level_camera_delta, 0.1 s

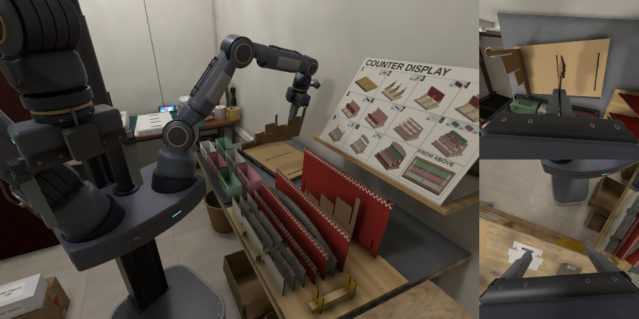R -215 207 287, 0 100 0, 67 0 74, 110. L 220 357 1045, -17 98 13, 36 19 -91, 3. Base. Camera 585, -2 47 88, 100 4 0

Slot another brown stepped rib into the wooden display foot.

L507543529504487496497 B500500500
